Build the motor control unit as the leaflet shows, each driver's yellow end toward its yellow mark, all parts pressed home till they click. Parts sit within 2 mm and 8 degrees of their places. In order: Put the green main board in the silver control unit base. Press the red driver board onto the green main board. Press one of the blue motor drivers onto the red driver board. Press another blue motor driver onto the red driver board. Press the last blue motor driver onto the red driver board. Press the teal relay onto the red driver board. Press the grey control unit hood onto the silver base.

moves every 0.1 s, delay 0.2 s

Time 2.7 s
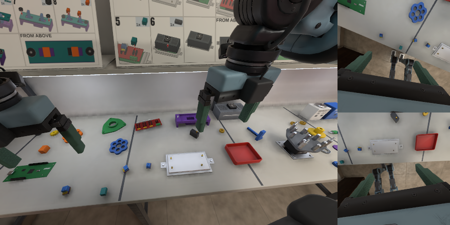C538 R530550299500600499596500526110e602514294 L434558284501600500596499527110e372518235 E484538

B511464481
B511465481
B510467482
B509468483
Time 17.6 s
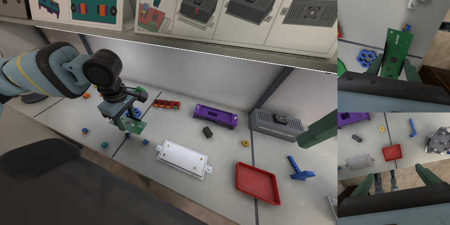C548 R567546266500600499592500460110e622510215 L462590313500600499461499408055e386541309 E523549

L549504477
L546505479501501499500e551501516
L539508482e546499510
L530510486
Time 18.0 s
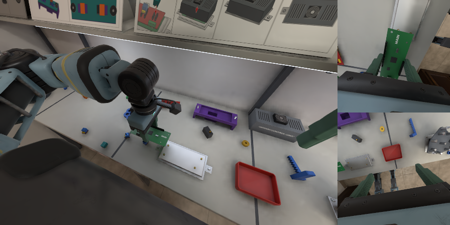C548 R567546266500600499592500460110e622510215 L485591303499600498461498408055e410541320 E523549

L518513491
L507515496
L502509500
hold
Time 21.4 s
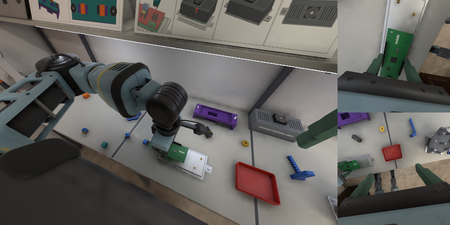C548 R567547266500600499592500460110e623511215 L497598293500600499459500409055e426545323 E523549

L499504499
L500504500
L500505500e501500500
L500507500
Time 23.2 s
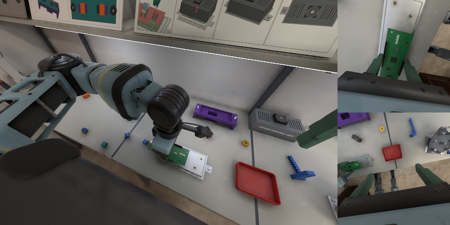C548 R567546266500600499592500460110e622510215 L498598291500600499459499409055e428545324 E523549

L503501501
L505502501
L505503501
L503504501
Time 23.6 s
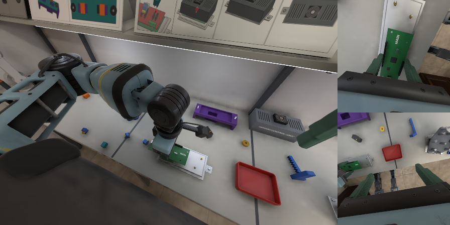C548 R567546266500600499592500460110e622510215 L499598291500600499459499409055e429545324 E523549

L502504500
L501504499500499500500
L500505500
L499506500
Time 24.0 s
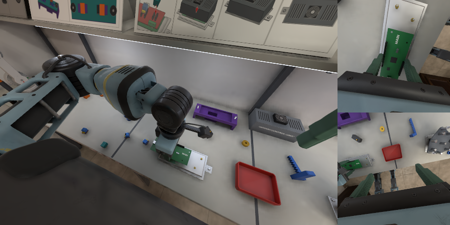C548 R567546266500600499592500460110e622510215 L501600292500600499459499409055e430546324 E523549

L499507500
L499511500e499502500
L499514500
L499516500
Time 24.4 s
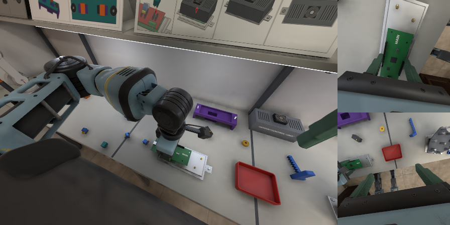C548 R567546266500600499592500460110e622511215 L501601292500600500460500408055e430546324 E523549

L499515500
L499514500
hold
hold
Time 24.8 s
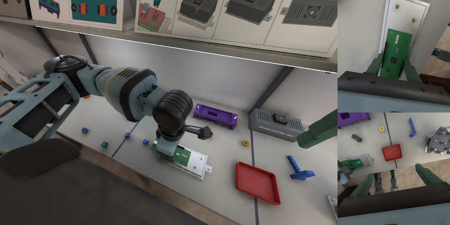C548 R567546266500600499592500460110e623511215 L501602292500600500460500408055e431546324 E523549

L499505500
L501497499
L506492497
L510490496
L508494497
hold
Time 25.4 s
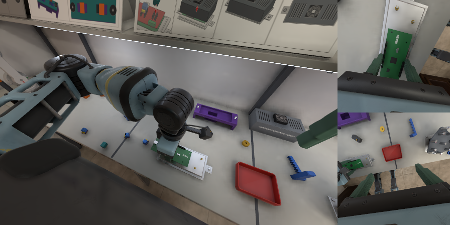C548 R567546266500600499592500460110e622510215 L501601291500600499460499408055e432545324 E523549

L500500500
hold
L501500499500500499500
L507498497498500495500
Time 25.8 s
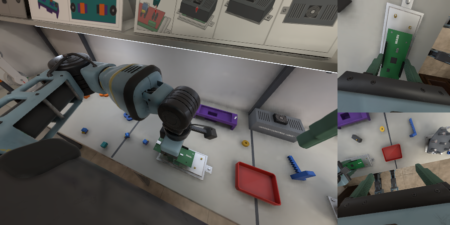C548 R567546266500600499592500460110e622510215 L504599290500600499460499408055e434545324 E523549

L514497494497500491500
L522497490497501491500
L527498487497501494500
L519499491499500497500
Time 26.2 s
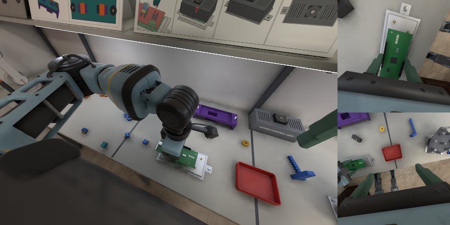C548 R567546266500600499592500460110e622510215 L507598289507600497460500408055e433546324 E523549

hold
L500500500500500499500
hold
L499501501
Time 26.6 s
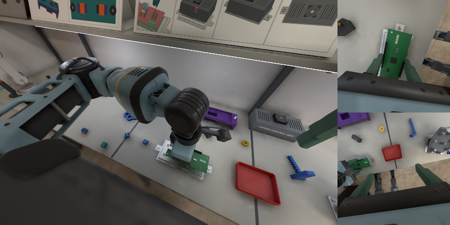C548 R567546266500600499592500460110e622510215 L514597285513599495460500408055e439547324 E523549

L496502502
L492504504
L492506504
L494506503
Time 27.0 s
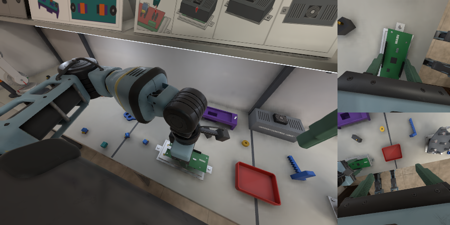C548 R567546266500600499592500460110e622510215 L514598286513599495460500409055e437548324 E523549

L498505501
L500504500e500498500
L500505500
L500506500
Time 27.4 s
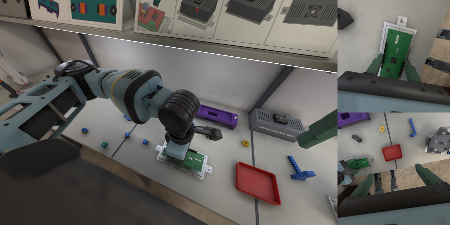C548 R567546266500600499592500460110e622510215 L511600287513599495460500409055e434549324 E523549

L500507500
L500507500
L500510500
L500513500
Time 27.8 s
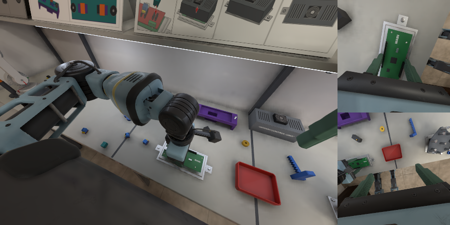C548 R567546266500600499592500460110e622511215 L511602287513599494460500409055e435549324 E523549

hold
hold
L500505500
L500499500
L500498500
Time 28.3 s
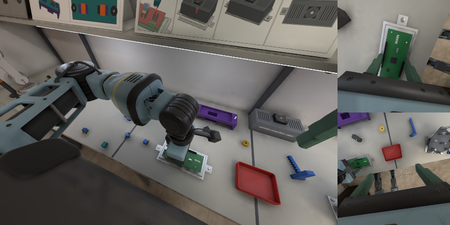C548 R567546266500600499592500460110e623511215 L511603287513599494460500409055e435550324 E523549

hold
hold
hold
L500499500500500500513
hold
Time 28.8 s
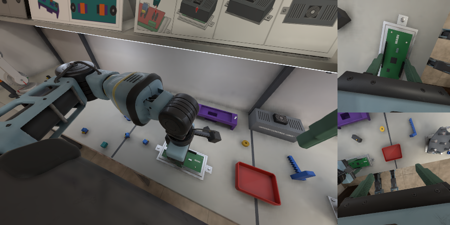C548 R567546266500600499592500460110e622510215 L511603287513599494460500408055e434550323 E523549

L500500500
hold
hold
hold
hold
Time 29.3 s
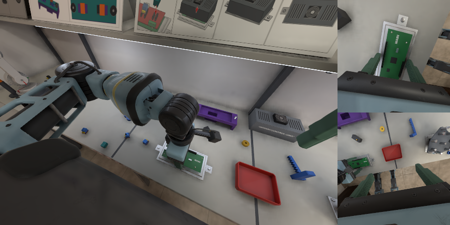C548 R567546266500600499592500460110e622510215 L511602287513599494460500408068e435550324 E523549

hold
L499490502
L498480506500499499500
L495480521499498497500
L491486538498496494508
L488492549498495493500
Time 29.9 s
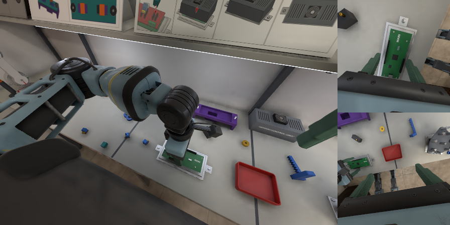C548 R567546266500600499592500460110e622511215 L511597289514599494460500408068e433548324 E523549

L486497553499494492500e459501493
L487501554499494492500
L487504554499494493500
L487506555499494493500
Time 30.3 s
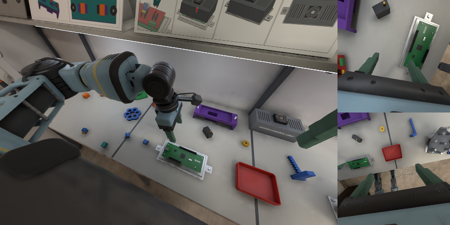C548 R567546266500600499592500460110e622511215 L505594311526596493468502405076e417548322 E523549

L487506555499495493500
L488506552498495495500
L490507548498495496500
L492506542498496497500e500500500
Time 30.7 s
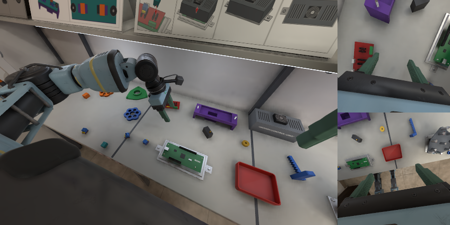C548 R567547266500600499592500460110e623511215 L500596335536593493476502403076e406551319 E523549

L493505534498497498500e503500501
L495503526499497498500
L497504518
L498502510500499499500
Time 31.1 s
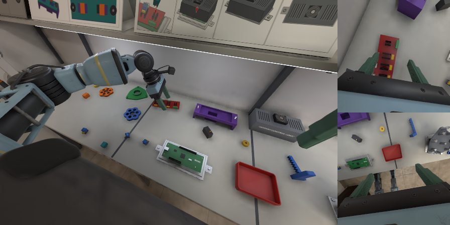C548 R567546266500600499592500460110e622511215 L496598352541591492482500402076e406552319 E523549

hold
L500500500
hold
hold
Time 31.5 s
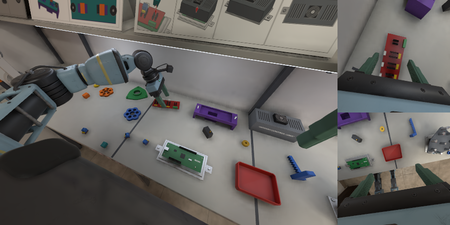C548 R567546266500600499592500460110e622510215 L496599356542590492483500402076e407553319 E523549

hold
L500504501501500506500
L500507502502500512500
L501509501503500515500
L500509501503500515500
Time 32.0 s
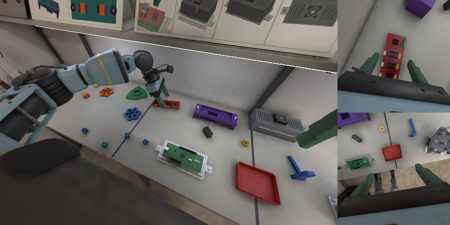C548 R567546266500600499592500460110e623510215 L496600356539592493483500401076e409553319 E523549

L500507500502500514500
L500506500502500514500
L500504500503500514500
L500503500503500513500e522492504
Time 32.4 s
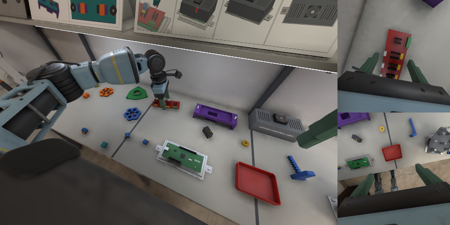C548 R567546266500600499592500460110e622510215 L496603356518598497483500401076e418551322 E523549

L500501500502500508500
L500500500500500503500
hold
L500500500500500500469
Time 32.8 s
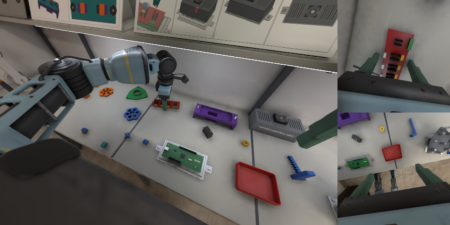C548 R567546266500600499592500460110e622510215 L496605356500600500483500401076e426548323 E523549

hold
hold
hold
hold
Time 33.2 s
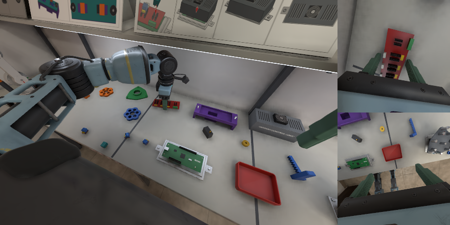C548 R567546266500600499592500460110e622510215 L496605356500600500483500401066e426548323 E523549

hold
L500493496501500499500
L500487491502501498500
L500487478505502496500
L501491465506502494500
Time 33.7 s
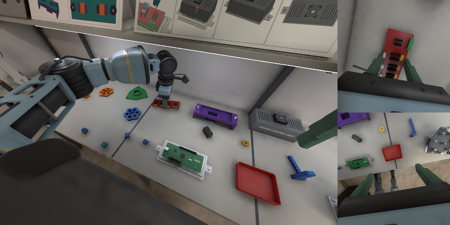C548 R567546266500600499592500460110e622510215 L496605356500600500483500401055e425547323 E523549

L502491460506503495500e478495496
L504488459505503497500e488492498
L507486458504504498500e495492499
L509487456502504500500
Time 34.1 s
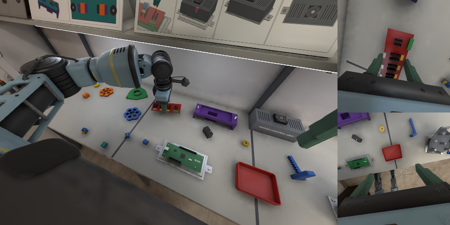C548 R567546266500600499592500460110e622510215 L496600345507599508481509402055e417546322 E523549

L512486453500505501500
L515487450498505503500
L518487448496506504500
L520490448494506504500e536492504
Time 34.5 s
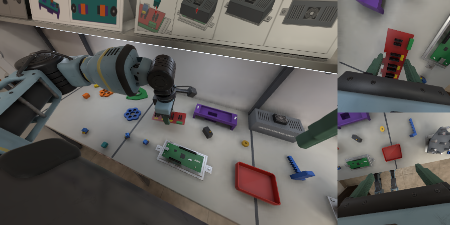C548 R567547266500600499592500460110e623511215 L499594326509599513475515404055e418543322 E523549

L519495449494506504500e538492502
L518499453495505505500
L515504460496504504500
L512510468496504503500
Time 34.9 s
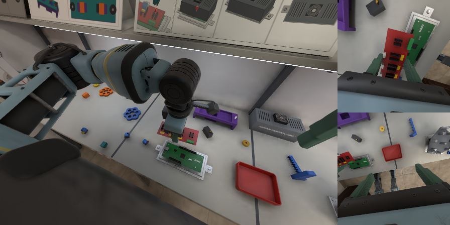C548 R567546266500600499592500460110e622510215 L508589300504600506465507406055e433539324 E523549

L507513482
L503514493
L500510498499500500500
hold
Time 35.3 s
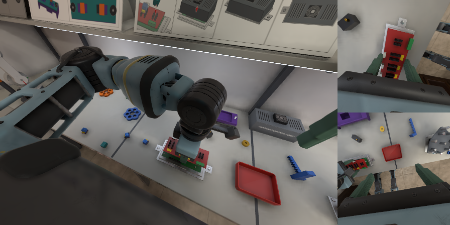C548 R567546266500600499592500460110e622510215 L513592287499600501460500408055e445541323 E523549

hold
hold
L498501502
L495503503
L495505502
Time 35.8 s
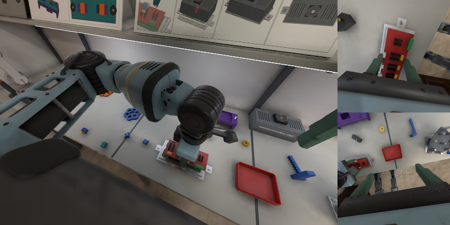C548 R567546266500600499592500460110e622510215 L513595286499600500460499408055e446543323 E523549

L497505501
L498504500
L499503500
L500504500
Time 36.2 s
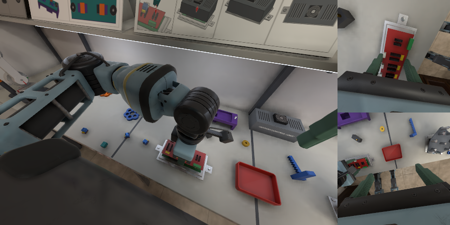C548 R567546266500600499592500460110e622510215 L511597287499600500460500408055e444544323 E523549

L500505500
L500506500
L500507500
L500509500
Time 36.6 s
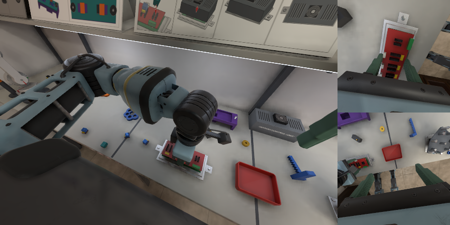C548 R567546266500600499592500460110e622510215 L511598287499600500460499408055e443545323 E523549

L500512500
hold
hold
L500505500
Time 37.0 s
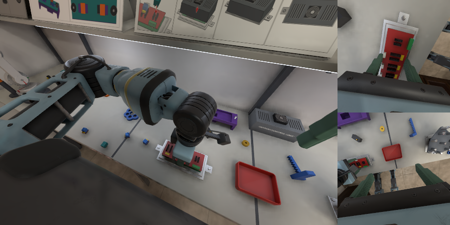C548 R567546266500600499592500460110e623510215 L511600287499600500460500408055e443546323 E523549

L500499500
L500498500
L500497500
hold
hold
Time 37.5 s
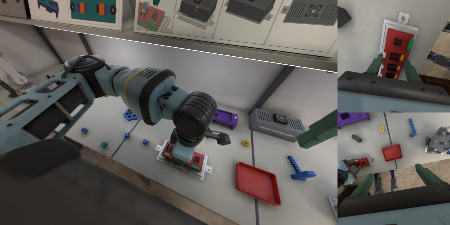C548 R567546266500600499592500460110e622510215 L511599287499600500460500408055e443546323 E523549

L500498500500500500513
L500499500
hold
L500501500
hold
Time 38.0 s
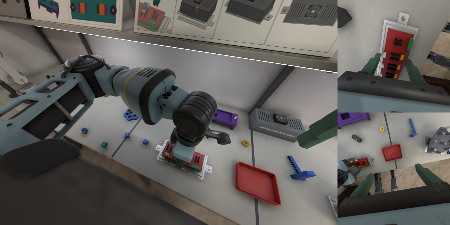C548 R567546266500600499592500460110e622510215 L511599287500600500460500408068e443546323 E523549

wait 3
L499490500
L495480502500502500500e494486501
L481479508499508500500e476485502
L466483514497513500468
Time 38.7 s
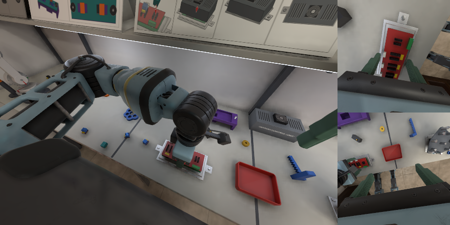C548 R567546266500600499592500460110e622510215 L511598287499600500460499408068e443545323 E523549

L456487518496517499500
L450492520496519499500
L448496521496520499500
L449500520496520500500
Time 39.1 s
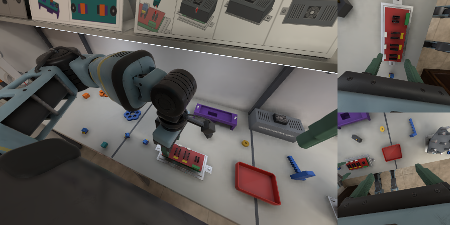C548 R567547266500600499592500460110e622511215 L498590292500600497444497417051e427541323 E523549

L448502520496521500500
L447503520497521500500e443501474
L446503518497521499500
L447504517498521499500
